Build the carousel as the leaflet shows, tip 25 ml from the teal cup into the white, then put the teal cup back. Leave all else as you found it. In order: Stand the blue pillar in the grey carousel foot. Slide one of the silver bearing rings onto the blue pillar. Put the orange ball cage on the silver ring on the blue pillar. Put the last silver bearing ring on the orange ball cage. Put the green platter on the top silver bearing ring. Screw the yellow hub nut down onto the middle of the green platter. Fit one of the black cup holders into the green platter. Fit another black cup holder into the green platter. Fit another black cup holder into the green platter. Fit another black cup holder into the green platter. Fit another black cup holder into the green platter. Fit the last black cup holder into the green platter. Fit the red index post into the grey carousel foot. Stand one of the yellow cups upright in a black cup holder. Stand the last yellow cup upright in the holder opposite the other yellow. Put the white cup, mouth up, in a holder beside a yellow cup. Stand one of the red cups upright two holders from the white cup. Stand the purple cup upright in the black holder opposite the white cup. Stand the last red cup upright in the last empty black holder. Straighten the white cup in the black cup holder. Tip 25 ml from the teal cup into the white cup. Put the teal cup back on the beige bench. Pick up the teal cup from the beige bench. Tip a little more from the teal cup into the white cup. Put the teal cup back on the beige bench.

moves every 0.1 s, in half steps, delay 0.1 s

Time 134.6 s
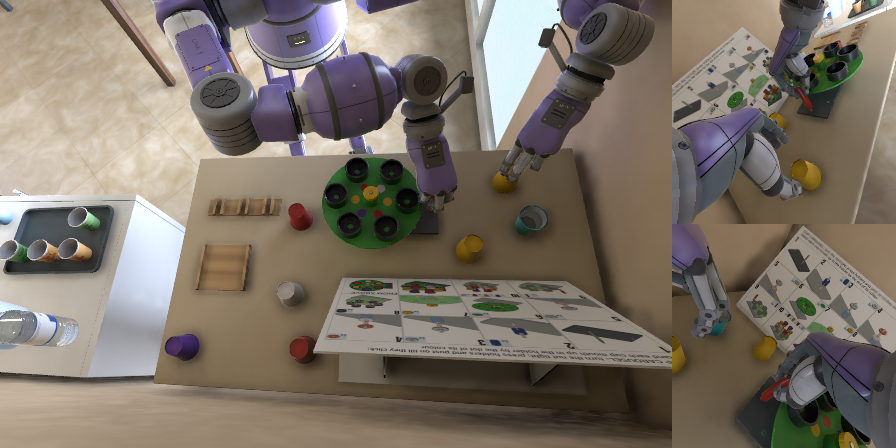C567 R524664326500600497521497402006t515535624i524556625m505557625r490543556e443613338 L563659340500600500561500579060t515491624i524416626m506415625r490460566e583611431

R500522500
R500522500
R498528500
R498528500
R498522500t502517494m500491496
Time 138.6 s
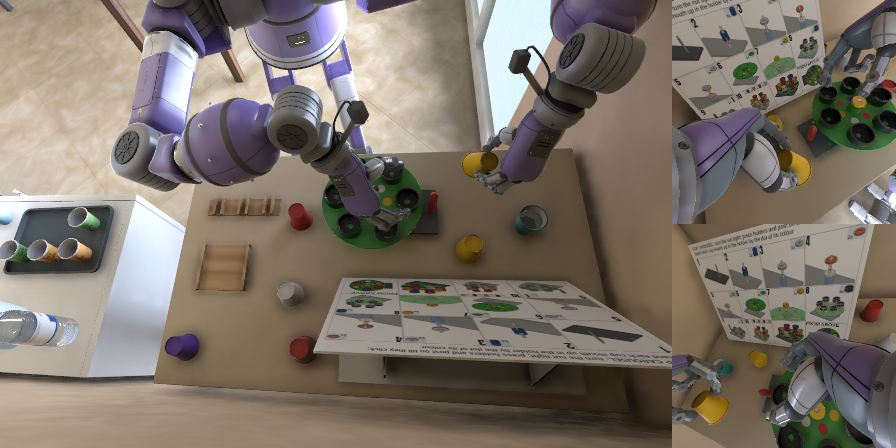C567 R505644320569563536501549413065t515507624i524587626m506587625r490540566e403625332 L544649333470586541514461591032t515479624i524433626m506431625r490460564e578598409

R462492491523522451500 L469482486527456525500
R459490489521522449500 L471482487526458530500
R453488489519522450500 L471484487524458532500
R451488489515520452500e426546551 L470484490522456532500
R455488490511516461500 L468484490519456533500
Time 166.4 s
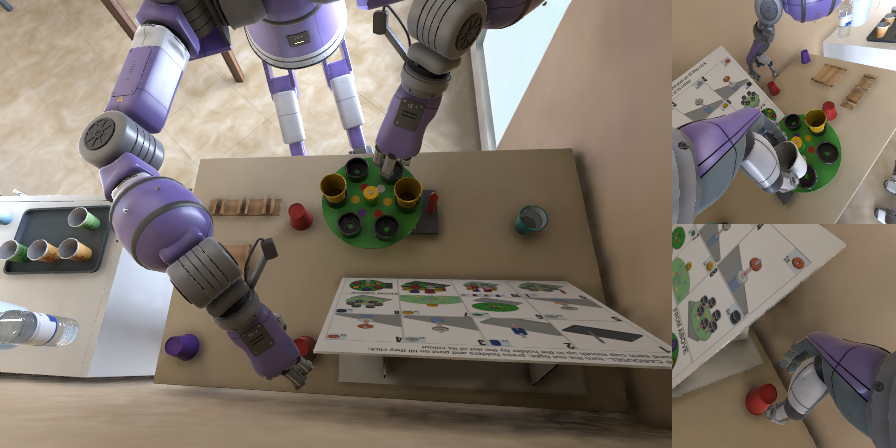C567 R459659258500600500552500415060t515509624i524584625m506584625r490540566e395618333 L503639338500598520550483585038t515480624i524427625m506428625r490459563e572588399

L499540525470548504500
R500500500 L505538515474540505500
L509530504481528506500
L506516499491516504500
hold
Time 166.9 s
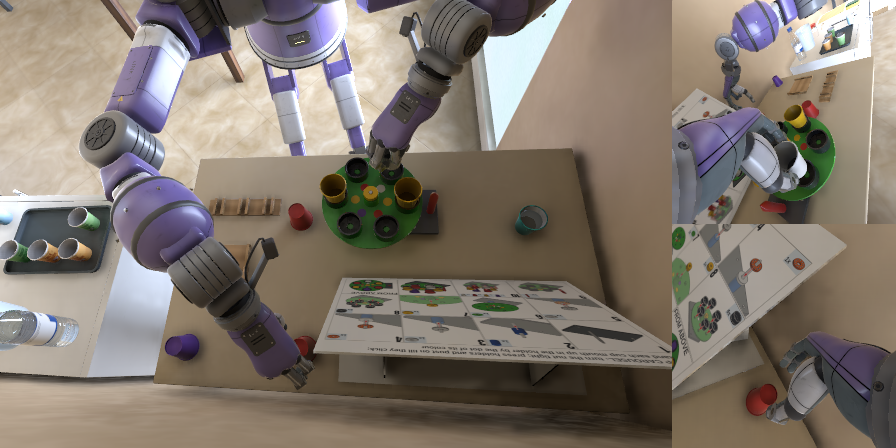C567 R459659258500600500552500415060t515509624i524584625m506584625r490540566e395618333 L504647341500600499574501567037t515480624i524427625m506428625r490459563e577597407

L500500500500500500500
hold
hold
hold
L500514502502500500500
L503526504504500499500
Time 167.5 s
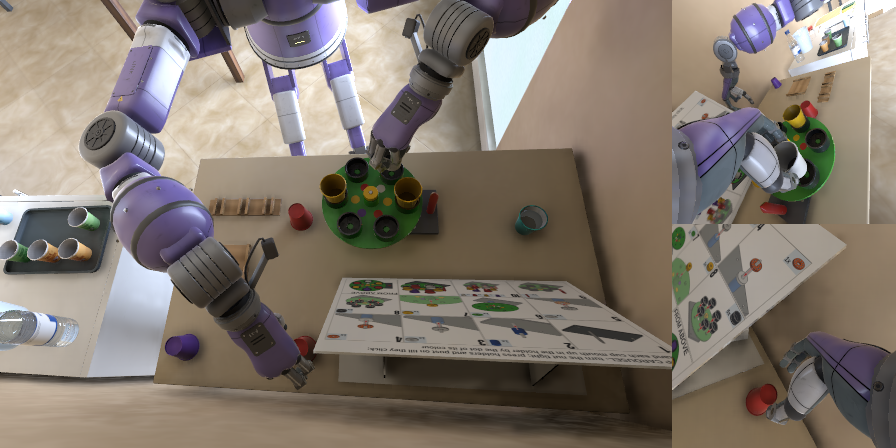C567 R459659258500600500553500415060t515509624i524584625m506584625r490540566e395618333 L504648341500600499575501567037t515480624i524427625m506428625r490459563e578597407

L503528504504500499500e501518494
L500524502e501514496
L500522502
L500520500
L500512500
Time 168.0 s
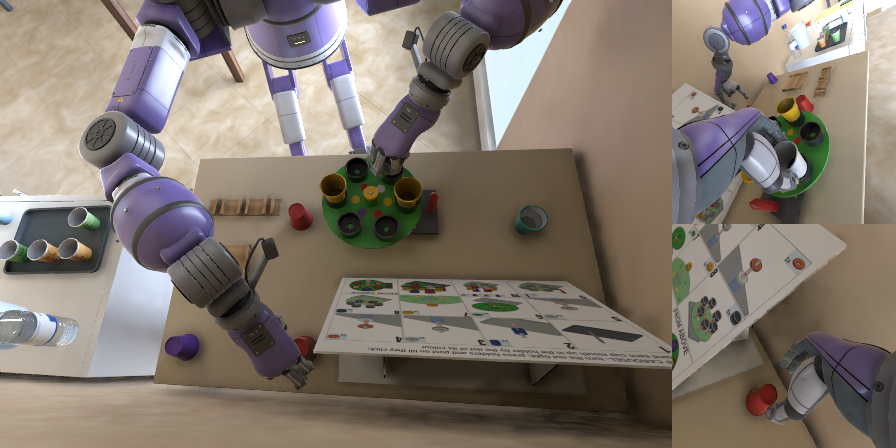C567 R459659258500600500553500415060t515509624i524584625m506584625r490540566e395618333 L505654341500600502575499567037t515480624i524427625m506428625r490459563e578600406

hold
Lm500501500
hold
R500504500t500503500i500497500m500497500
R500522500t500506500i500495500m500495500
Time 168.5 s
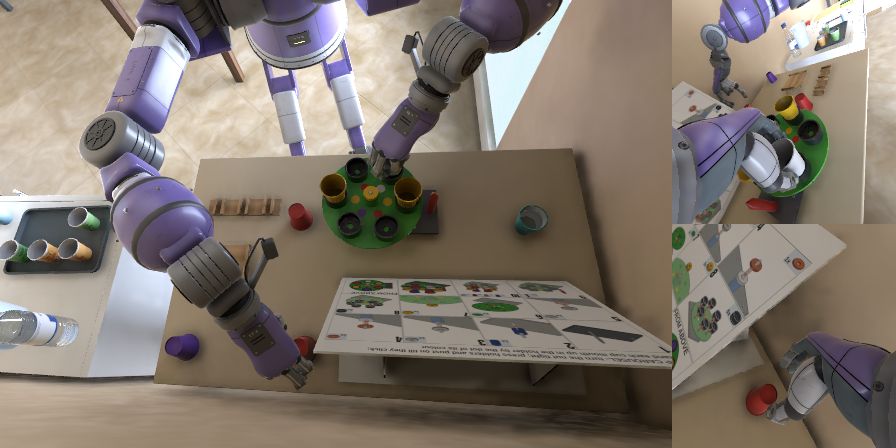C567 R459659258500600500553500415060t515509624i524584625m506584625r490540566e395618333 L505655341500600502575499567036t515480624i524428625m506429625r490459563e578600406

R498542500i500495500m500495500 L500500500500502502500t500501500i500499500m500499500
R498552500t500504500i500495500m500495500 Lt500502500i500498500m500498500
R500550500t500504500i500495500m500495500 L500500500500502500500t500503500i500497500m500497500
R500540500t500504500i500495500m500495500 Lt500504500i500497500m500495500
R500528500t500504500i500495500m500495500 L500498500500502500500t500508500i500491500m500490500r500501501
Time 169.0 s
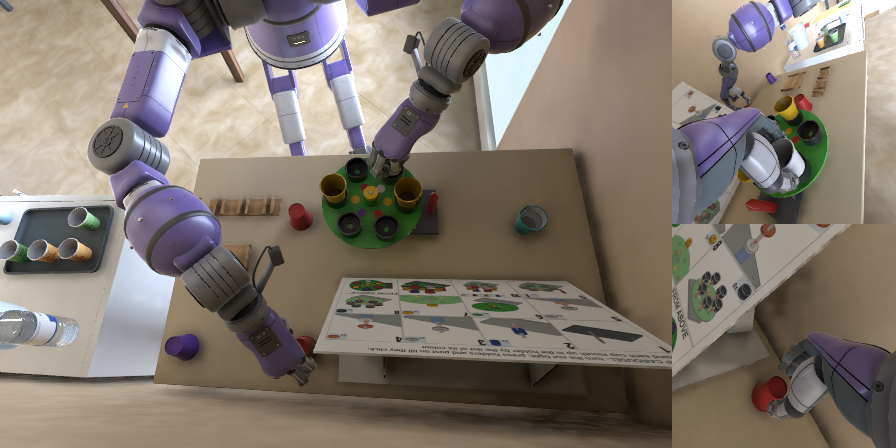C567 R458670258500600500553500415044t515517624i524576625m506576625r490540566e395624333 L505655341500600502576499566041t515482624i524425625m506426625r490459563e578600406

R500516500t500504500i500496500m500495500 L500486500500500500500t500508500i500491500m500490500r500501502
Rt500504500i500496500m500495500 L500472500500496500500
Rt500504500i500496500m500495500 L500468500r500500502
Rt500505500i500496500m500495500 L500472500
Rt500501500i499500500m500499500 L500486500
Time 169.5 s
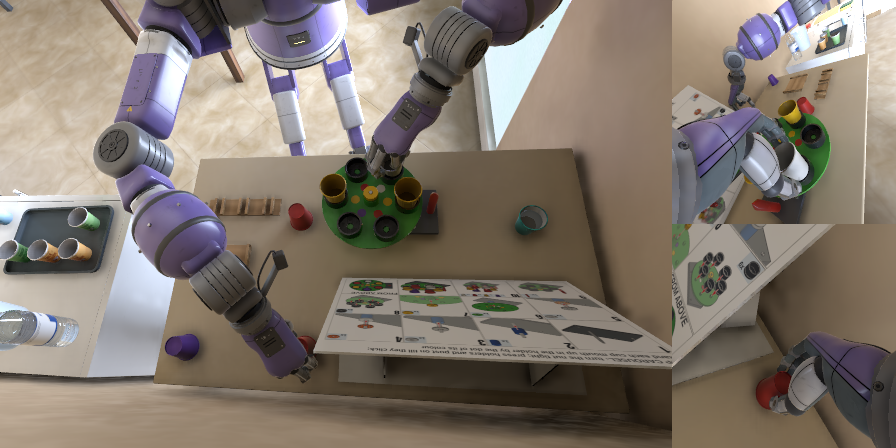C567 R458673258500600500553500415034t515521625i524570625m506569626r490540566e395625333 L505651341500600501575499567059t515490624i524416625m506416625r490460565e578599407

Rt500502499r500500499
hold
Rt500504499i501498500m500498499r500500498
Rm500497499
hold
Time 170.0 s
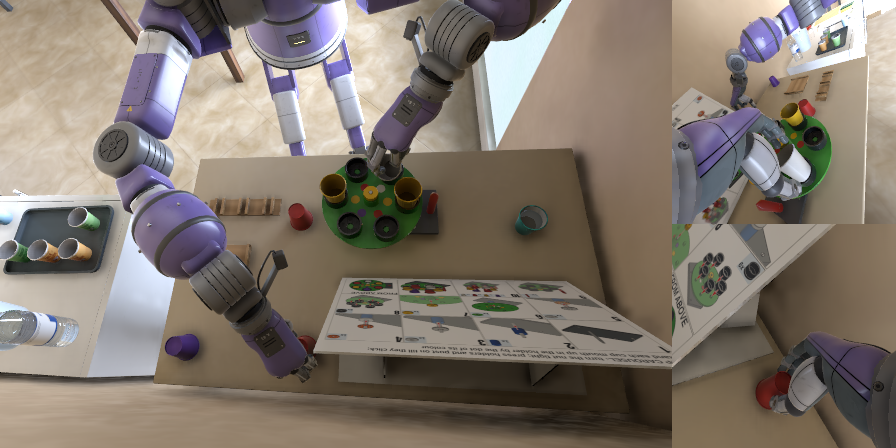C567 R458673258500600500553500415033t515522624i523570625m506569626r490540564e395625333 L505649341500600502575499567059t515490624i524416625m506416625r490460566e578598407

R500496500 L500496498502498500500t500502500i500498500m500498500
R500480502t500503500i499499500 L501484494508488499500t500503500i500497500
R501460506504502499500 L506472487515478495500m500498500
R504450530511508496500e486470501 L514468475525468493500
R509450557519514492500 L520470464532458496500
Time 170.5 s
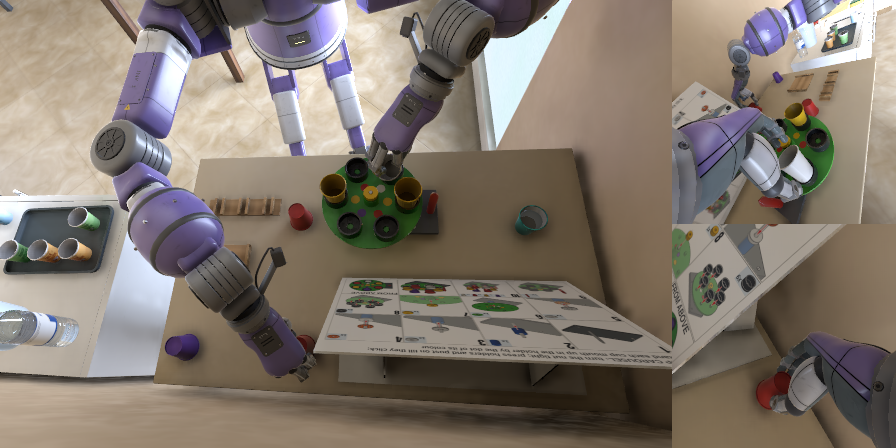C567 R458669258500600501552501415032t515522624i523570626m506568625r490540564e395624333 L505646340501600507569494572064t515493624i524413625m506414625r490460566e576595405

R511454581530520488500 L521478461534454498500e474476458
R516456595539526482500 L521486461535452500500
R518462592543532478500 L520492466535454503500
R518466584544534475500 L520492468534454506500
R518472572543532471500e473502509 L519496472532454508500
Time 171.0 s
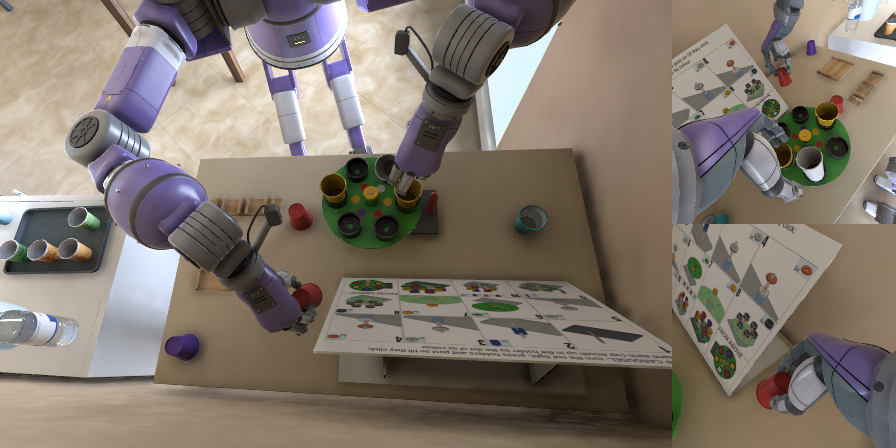C567 R463656280516595526535519408032t515522624i523570626m506568625r490540564e387619335 L510640332492592537535468588065t515493624i524413625m506413625r490460566e569588394

R519474566543534467500e468508512 L519498472532452510500
R520478561542534465500e466516515 L519498474531454514500
R523478559540532462500 L518500476530454517500
R527476556535534461500 L520500478528452519500
R531474555533534459500 L518500478525454522500
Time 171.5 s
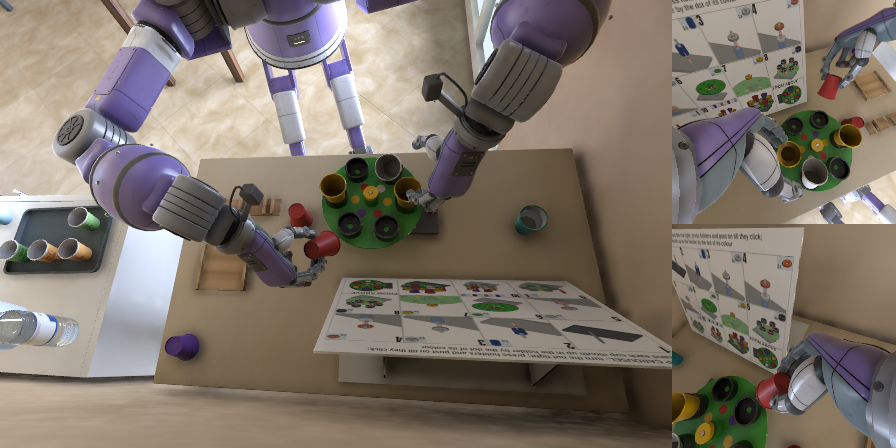C567 R470648299557567547516547413032t515522624i523569626m506568625r490540564e376623340 L515639325458573553500441581065t515493624i524413625m506413625r490460566e566589388

R538472552530534456500 L518502478523454524500
R549468544526534454500 L519502480521454526500
R566464526524534453500 L519502480520452529500
R580466505520532454500e525524491 L519502480516452532500
R585476476516528458500 L518502478514452532500
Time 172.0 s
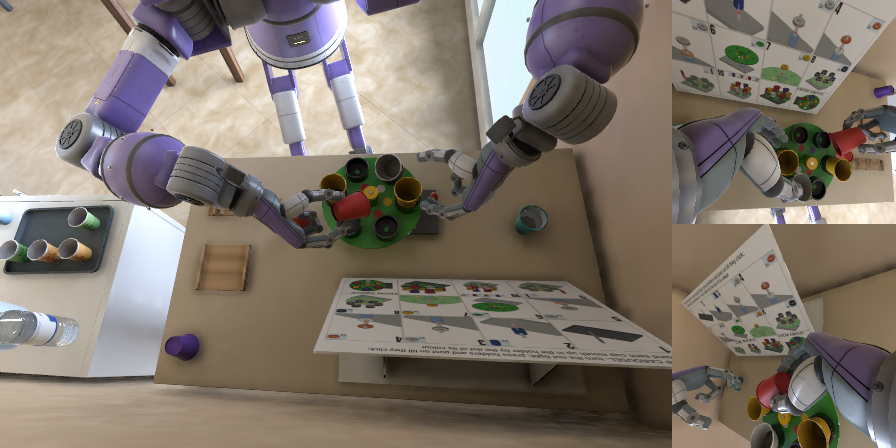C567 R483639309588530537512561422031t515522624i523569626m506568625r490540564e372630343 L518638319425551542486426565065t515493624i524413625m506413625r490460566e568593389

R577488455512524465500 L518502476510452533500
R552506453506518477500 L515502473506454533500
R530520466503512485500 L513504471505454536500
R513516481502506491500 L506500466502456534500
L499502462500456533500
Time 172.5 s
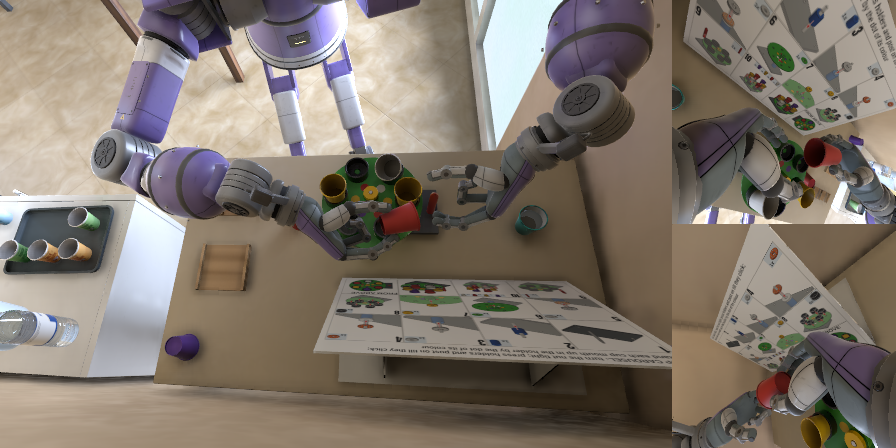C567 R500636301598501521516564425031t515522624i523569626m506568625r490540564e383638339 L521637311402521507486415551065t515493624i524413625m506413625r490460566e574600396

L488502470499464527500e513532516
L480502481497474519500e510530512
L484500493498486511500
hold
R500500500
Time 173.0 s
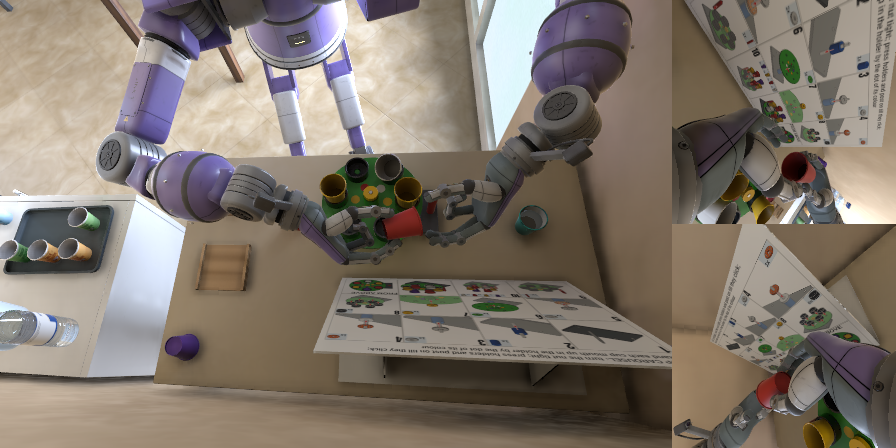C567 R501637300598500520516565425031t515522624i523569626m506568625r490540564e383639340 L518637303402500480490413549065t515493624i524413625m506413625r490460566e577607400

hold
hold
L481498496499496496500t500494500i500506500m500505500
L462496493499494494500
L458498494t500494500i500506500m500505500
L470500493500498498500t500496500i500505500m500505500
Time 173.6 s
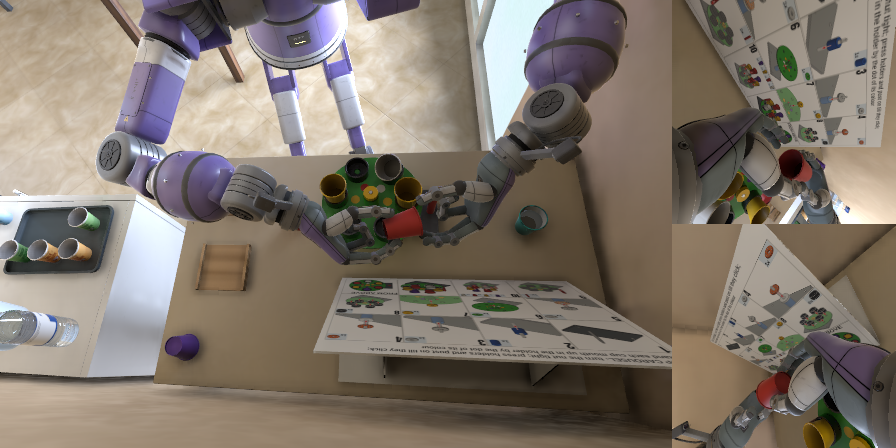C567 R501637300598500520516565425031t515522624i523569626m506568625r490540564e383639340 L514637303403502477487414549056t515489624i524418625m506417625r490460566e576605399

L485502497t500496500i500505500m500505500
Lt500496500i500505500m500505500
Lt500496500i500504500m500505500
L500498500t500496500i500505500m500505500
Lt500496500i500504500m500505500
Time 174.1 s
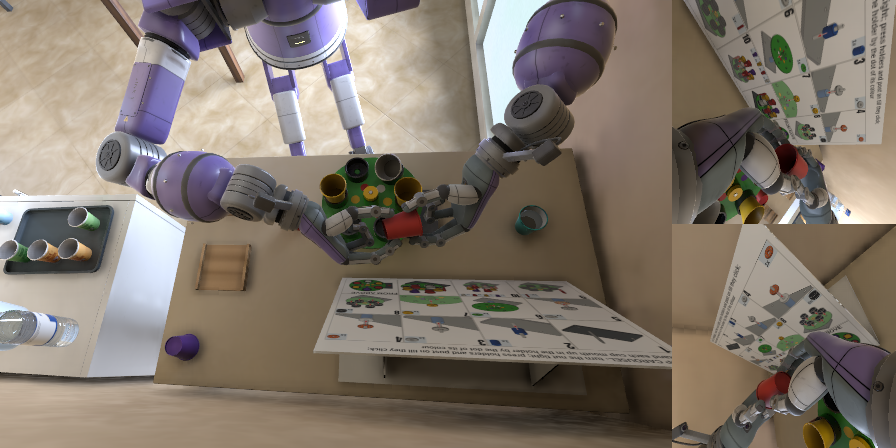C567 R501637300598500520516565425031t515522624i523569626m506568625r490540564e383639340 L510637302403503476486414549043t515483624i524425625m506425625r490460566e575604397

Lt500496500i500504500m500505500
Rt500502500m500499500 Lt500499500i499500500m500501500
Rt500501500m500499500 Li500499500r500500499
Rt500499500i500501500m500501500 Lt500498500m500500499r500500498
R500500500502500502500t500498500i500502500m500502500 L500500500498500500500t500497500i500502500m500502499
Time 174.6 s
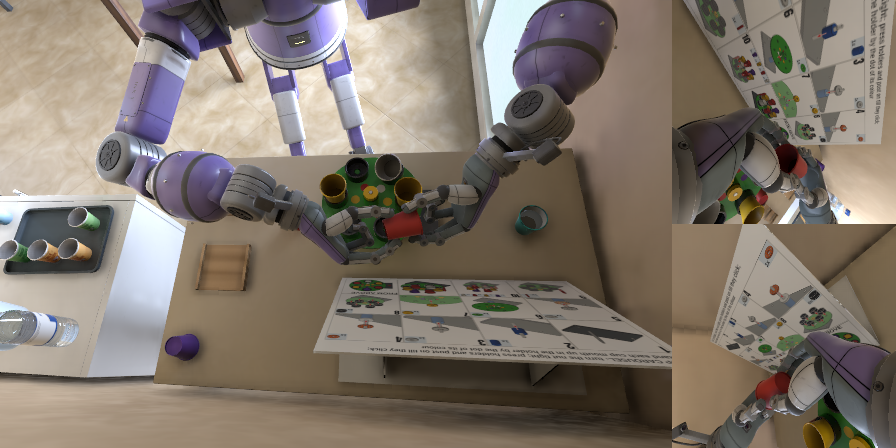C567 R501637300598500520516565425031t515522625i523569626m506568626r490540564e383639340 L510636302403503477486414549039t515481625i523428625m506427626r490460566e575603397

Rt500498500i500503500m500503500 L500500500498500498500r500500498
R500500500502500500500t500497500i500504500m500504500 L500500500498500498500
R496500499502500500500t500492500i500508500m500509500r500500501 L502500500i500501500
R477500494500500500500t500488500i500512500m500514500r500500502 L517500503503504495500
R451502487496500501500t500491500 L528500507506510489500
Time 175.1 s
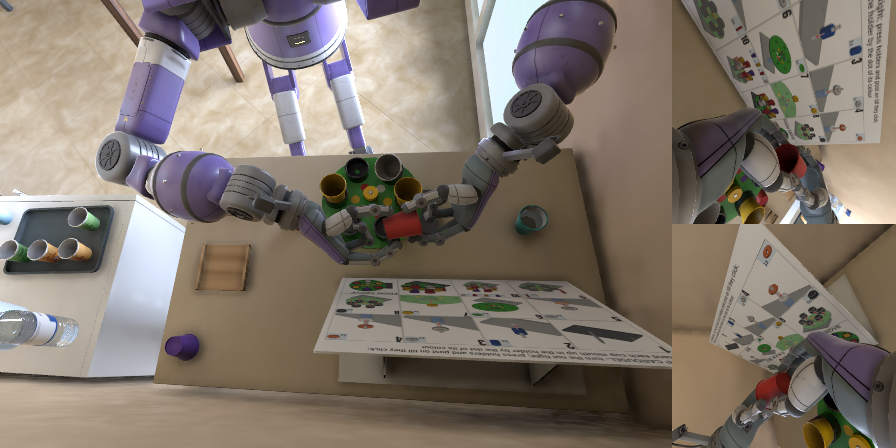C567 R500637299598500521515566426046t515516625i523577626m506576626r490540564e382638340 L511637302403503477485415550038t515481625i524428626m506428625r490460563e575603397

R425506478495496507500 L516504509507522474500
R408510467495492515500 L498510511507532460500
R396512459493488526500 L487508507503538453500
R394516455490484534500e465464511 L484508503501538451500
R396518455486480543500 L482506501497538452500
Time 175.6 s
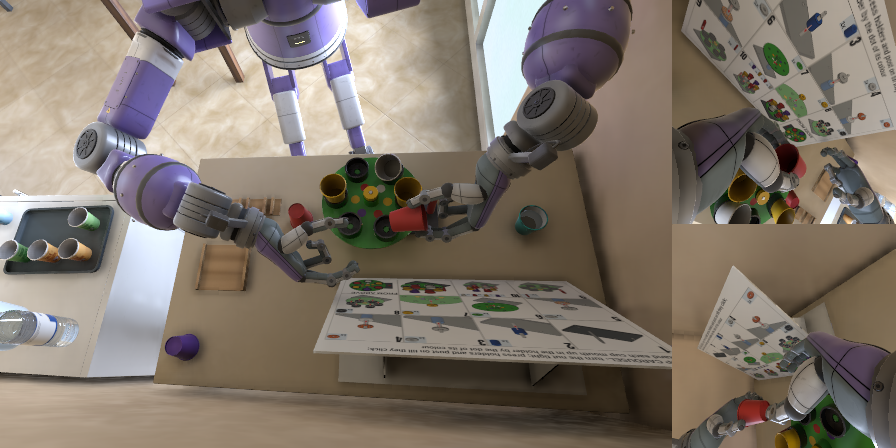C567 R480640293596511525512564424061t515509625i523584626m506585625r490540565e372635344 L513639305404529498474418550038t515481625i524428626m506428625r490460563e571597392

R400516454483476548500 L482504501493538452500
R407514459479476551500 L482502503489538453500
R418514463477476551500 L482504503487538456500
R426514465475476550500 L482504503486538456500e467472478
R429514467471474550500 L480504504482538457500e475476486
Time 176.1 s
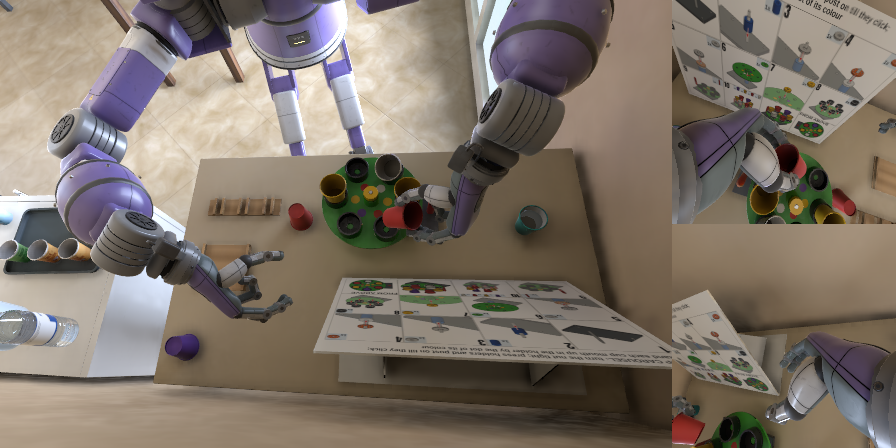C567 R453645282575554537503554416061t515509625i523584626m506585625r490540565e370625343 L509642307430567524462436567038t515481625i524428626m506428625r490460563e561587382

R429514467469474549500 L481504506478538459500e484486491
R427514467467476549500 L479504508474538460500e489488496
R423518468464476546500 L477508508471538463500e498498498
R418518467463476542500 L477508508469536465500e498494502
R409520462465478539500 L476512511467536468500e501494506
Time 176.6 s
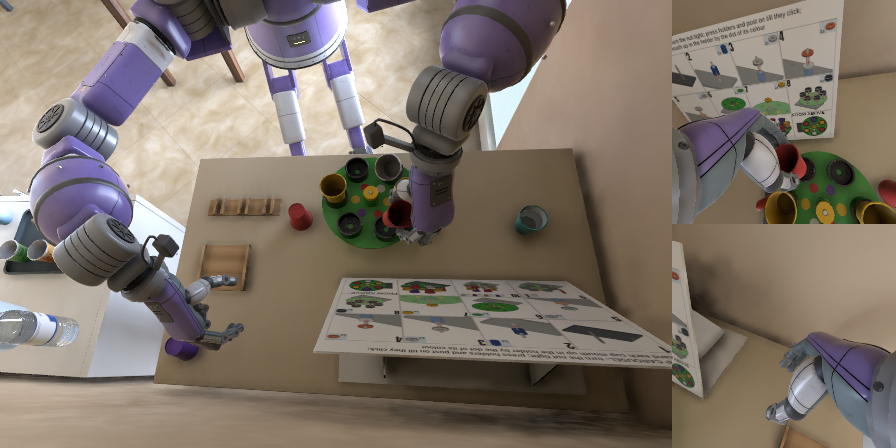C567 R432651273535589529505529404061t515509625i523584626m506585625r490540565e370618342 L505644308471592524471467590038t515481625i524428626m506428625r490460563e557583380

R403524461466480535500 L474512513466538470500e507506505
R403524461471482528500 L478512512469532477500e511512504
R410524464475486521500 L481512510476524482500e506508501
R427520471483490516500 L489508506486512490500
R450514481488494510500
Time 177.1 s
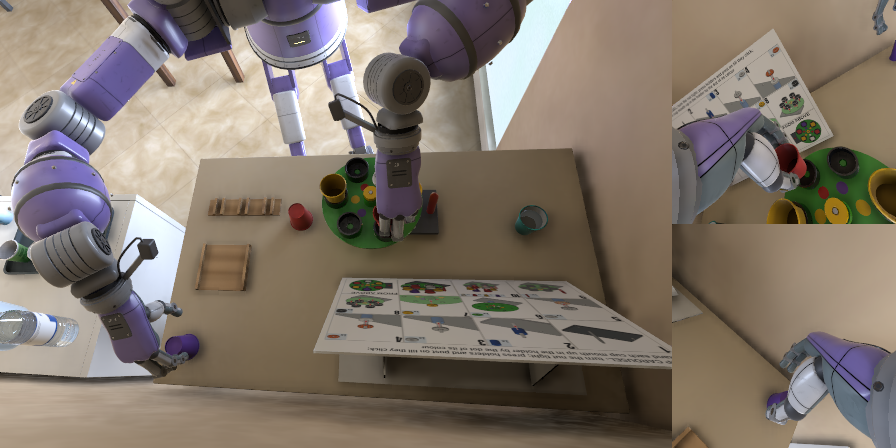C567 R406657262504600505518504402061t515509625i523584626m506585625r490540565e362619348 L501647310499600501496499600038t515481625i524428626m506428625r490460563e558584381

R475506488
hold
R500500500
hold
hold
L500506502503500506500
